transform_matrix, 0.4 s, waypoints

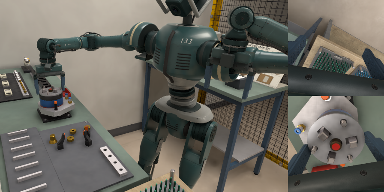R 415 -462 120, 0 0 -100, 96 -29 0, 103. L 253 291 302, 0 0 -100, 0 100 0, 110. Base. Camera 934 519 536, -72 -58 -38, -64 76 6
right matrix: 0.286 0.958 0.003 0.415 0.958 -0.286 0.002 -0.462 0.003 0.002 -1.000 0.120; gripper: 0.103
left matrix: -1.000 -0.002 0.001 0.253 -0.002 1.000 -0.001 0.291 -0.001 -0.001 -1.000 0.302; gripper: 0.110
base: 0.000 0.000 0.000

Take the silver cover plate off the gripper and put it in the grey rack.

right matrix: 0.286 0.958 0.003 0.415 0.958 -0.286 0.002 -0.463 0.003 0.002 -1.000 0.132; gripper: 0.093
left matrix: -1.000 -0.002 0.001 0.253 -0.002 1.000 -0.001 0.291 -0.001 -0.002 -1.000 0.302
